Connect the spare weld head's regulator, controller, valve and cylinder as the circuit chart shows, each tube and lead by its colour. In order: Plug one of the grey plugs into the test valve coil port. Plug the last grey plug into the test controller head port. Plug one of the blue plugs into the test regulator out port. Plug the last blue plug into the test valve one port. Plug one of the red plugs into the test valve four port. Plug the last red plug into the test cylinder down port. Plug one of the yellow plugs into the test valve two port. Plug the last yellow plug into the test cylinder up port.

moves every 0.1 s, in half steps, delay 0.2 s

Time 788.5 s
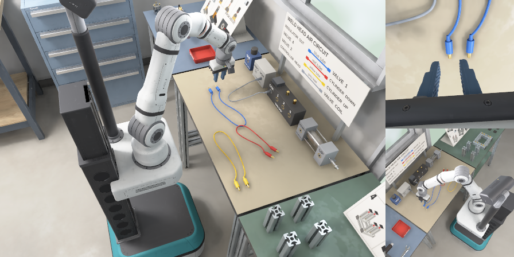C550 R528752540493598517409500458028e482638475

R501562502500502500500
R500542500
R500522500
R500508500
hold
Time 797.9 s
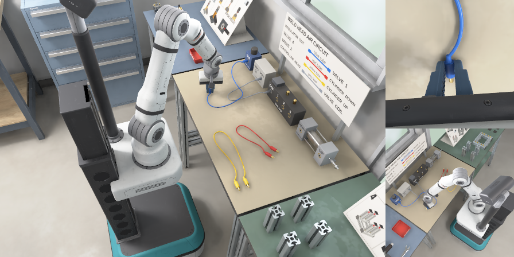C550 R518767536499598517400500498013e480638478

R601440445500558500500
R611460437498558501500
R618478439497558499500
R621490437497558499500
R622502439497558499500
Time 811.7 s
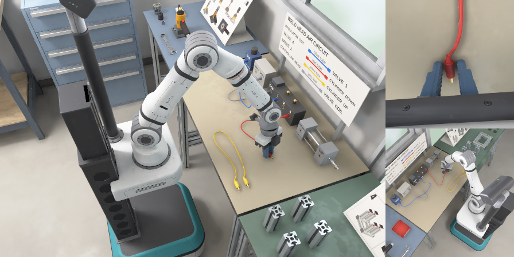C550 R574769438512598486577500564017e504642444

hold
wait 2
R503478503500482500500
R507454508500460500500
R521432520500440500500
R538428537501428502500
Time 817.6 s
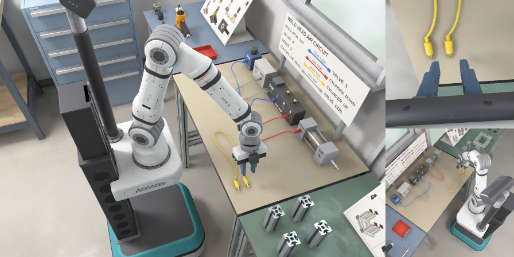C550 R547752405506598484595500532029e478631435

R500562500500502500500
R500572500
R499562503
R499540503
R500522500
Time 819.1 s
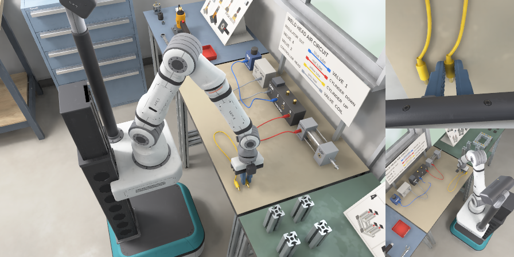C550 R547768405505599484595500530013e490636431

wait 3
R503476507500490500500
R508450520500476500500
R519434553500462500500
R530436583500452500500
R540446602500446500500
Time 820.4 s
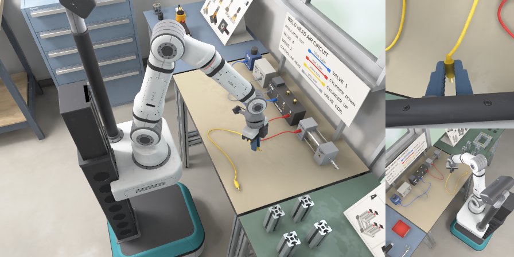C550 R559750436513598489561501579013e480631442

R551500620503446501500
R553506619503446501500
R554512616502444499500
R553516614502444499500
R558526610500446500500
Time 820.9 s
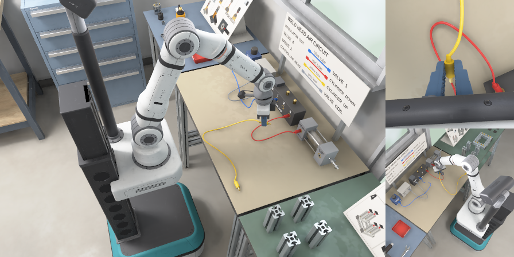C550 R573750468516599497516501599013e489635451

R562536603500448500500
R553538576502456499500
R539534545502470499500
R520520518502484499500
R507510506
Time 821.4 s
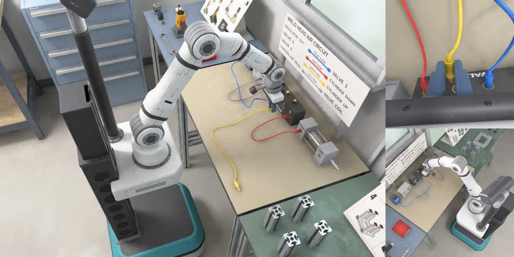C550 R587757492516599504471500596013e504644462

hold
hold
R512500502
R522498506
R524500508
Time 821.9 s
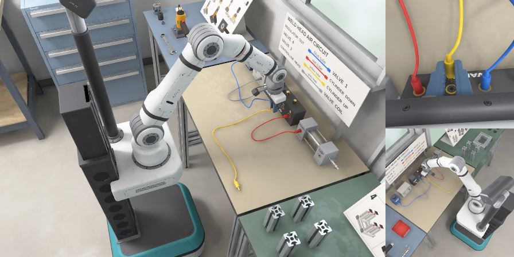C550 R589759494516599505467500594013e508647463

R522500506
R519498505500498500500
R519500505
R522498506
R520498507
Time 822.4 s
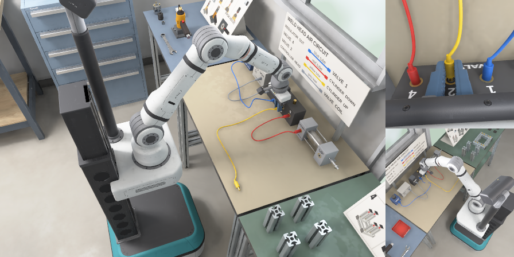C550 R594759495515599505466500594013e511650464

R520500507
hold
R504498500
R499500498
R497500499
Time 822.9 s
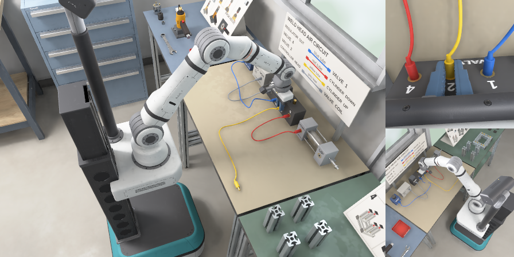C550 R596759496514599505467500594013e513652465

hold
R497498499
hold
R497498499500500500510
R497498499500500500506
hold
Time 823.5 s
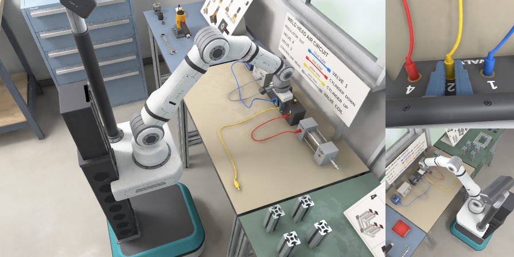C550 R596759496516599506466500594013e513651465

hold
R500496500498502501508
R497478499
R491460493
R471454470502506499500
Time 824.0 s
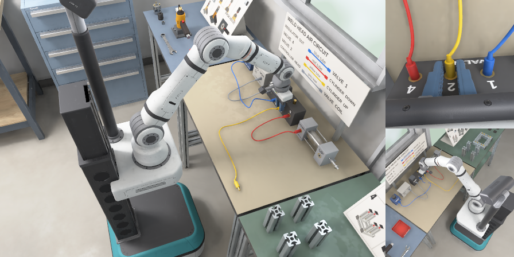C550 R596758496515599505467501594019e512651465

R450460442500514500500
R437470417500530500500
R433478402500546500500
R434486393500554500500
R434492391500556500500
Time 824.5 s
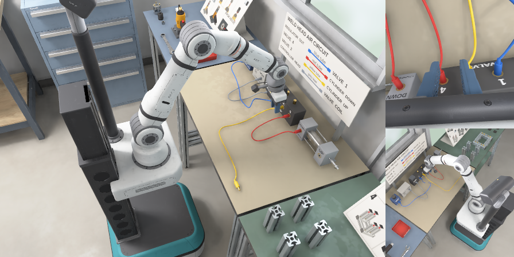C550 R585748482517599503483500598028e501642458

R434496391500556500500
R435496388498556501500
R437498387498556501500
R437500389498556501500
R437502389500556500500
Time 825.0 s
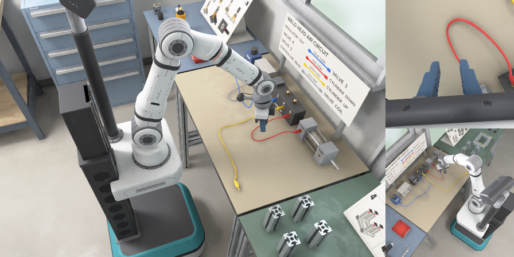C550 R567746453516598495533500595028e485633447

R437504387500556500500
R437506387498556501500
R437508387499554503500
R437510387498554501500
R441514392498554501500
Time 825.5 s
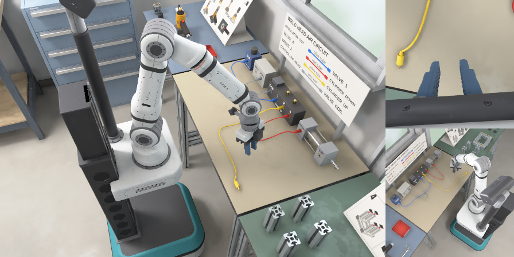C550 R551747424512598488574499567028e473630440

R454516415498546501500
R469518443498534501500
R485512472498518501500
hold
R499500498
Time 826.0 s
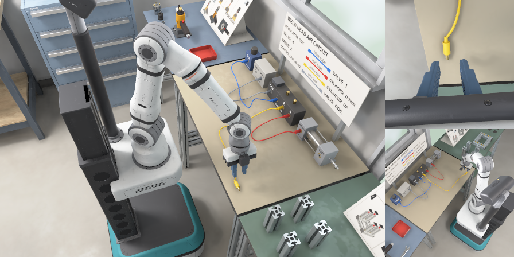C550 R538751403506599484594499533028e470629436

hold
R500506500
R500534500
R500564500500502500500
R500572500
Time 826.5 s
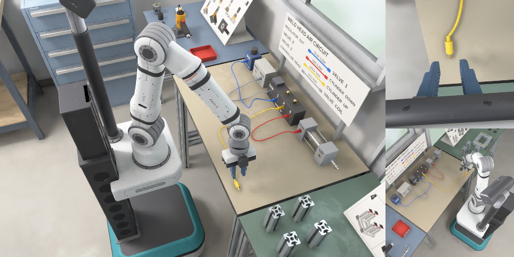C550 R538752402506598483595500533028e471629435

R500562500500502500500
R500540500
R500522500
R500508500
hold
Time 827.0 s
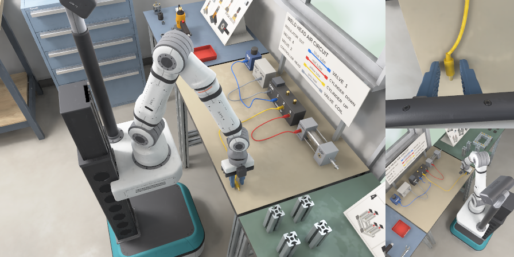C550 R538768402505598484595500531028e484633431

hold
R500500500500500500472
hold
hold
hold
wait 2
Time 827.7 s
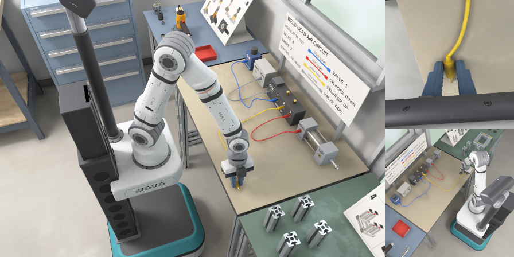C550 R538768402505598483595500531014e485634430

hold
hold
R505476502500488500500
R517450504500472500500
R542432514500456500500
R571430522500446500500
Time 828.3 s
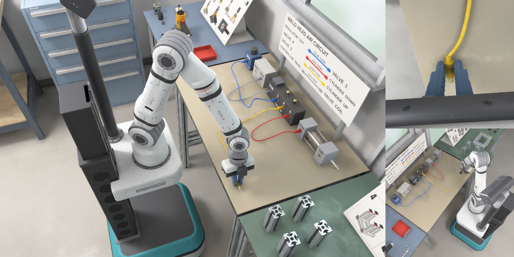C550 R539765403506598484593500537013e483633431

R595442527500440500500
R607458531500438500500
R612474533500438500500
R615484535500440500500
R613492535500440500500
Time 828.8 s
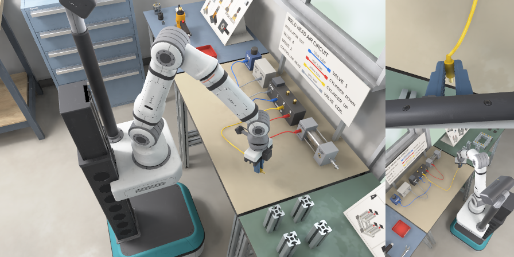C550 R561750409513598489563500578013e482632434

R613500535502438499500
R613510535502438499500
R612516533500438500500
R610526534500440500500
R603534533499442498500
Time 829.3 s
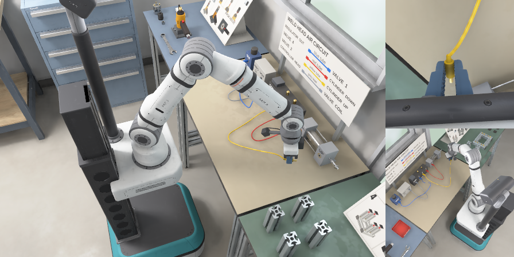C550 R591750418516599498512500599013e501641433

R579538525501452497500
R549534515501464497500
R522518506500480500500
R507506502
hold
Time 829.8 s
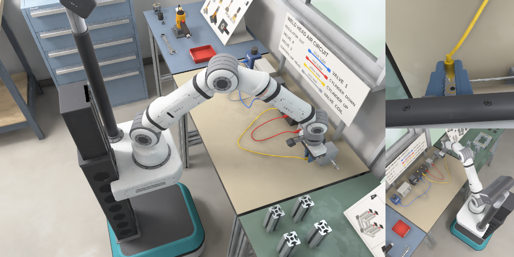C550 R611759425516599505469500595013e520655433

hold
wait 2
R510500503499498498500
R522500506
R524500508
R520498507
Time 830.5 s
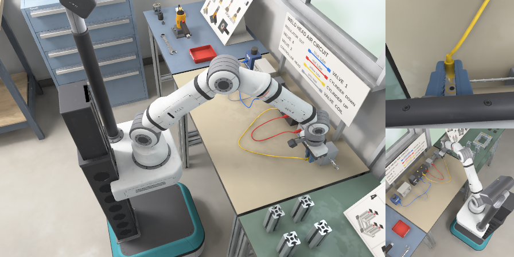C550 R612759425516599505467501595013e522656433

R517498506
R520500507
R522498506
R520498507
R520498507
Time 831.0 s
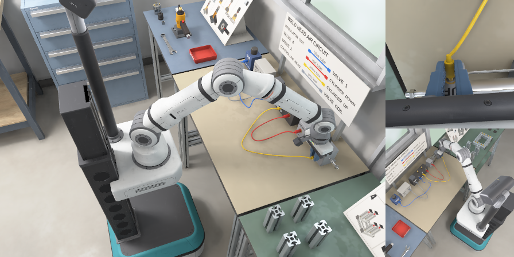C550 R618759427515599505467501594013e525660434

hold
R505498502
R499498498
R497498499
hold
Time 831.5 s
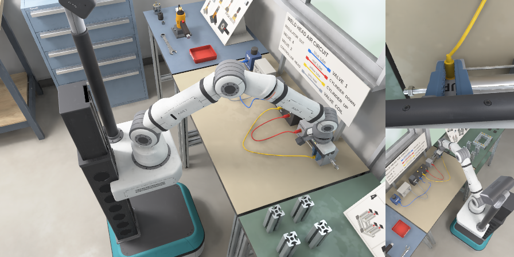C550 R619759427515599505467501594013e526661434

R497498499
hold
R497498499501500502510
R497498499501500502507
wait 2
R500496500500500500506
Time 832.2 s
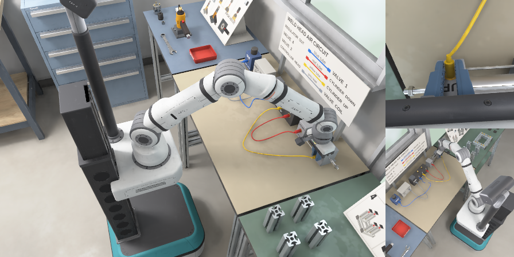C550 R619759427515599505467500594020e526660434

R497478499
R489456500
R468438506
R446428515500500500540
R429420528500500500540
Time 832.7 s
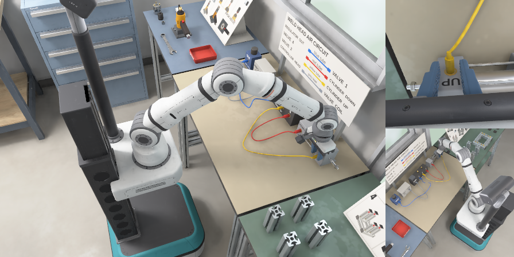C550 R618755427516599505467500594028e524658434

R421416540500500500533
R418414549
R418416554
R418418554
R417420556
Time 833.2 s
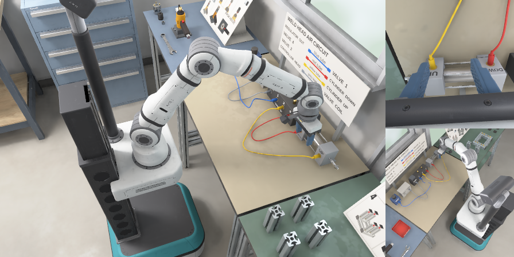C550 R600734435516599505467501594064e504642438

R416422559
R416424561
R417426563
R419432562
R432452550
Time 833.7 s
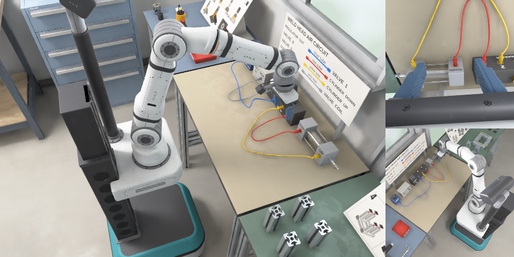C550 R579713450516599505467501594070e478631443

R452472536
R478490520
hold
R500500500
R500500500
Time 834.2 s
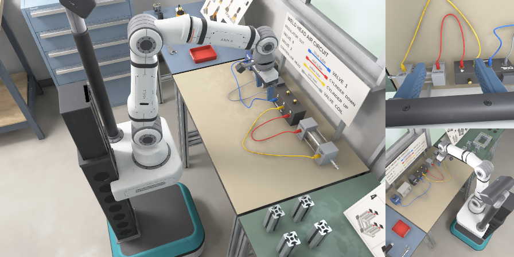C550 R564702461516599505467501594070e463628444

hold
hold
hold
hold
hold
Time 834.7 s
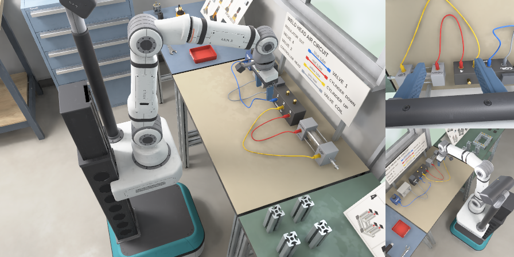C550 R564702462516599505467500594070e463628444

hold
hold
hold
hold
hold
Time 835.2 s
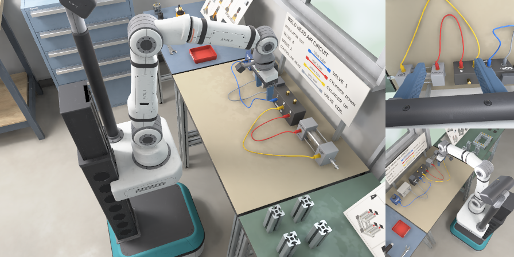C550 R564702462516599505467500594070e463628444

done
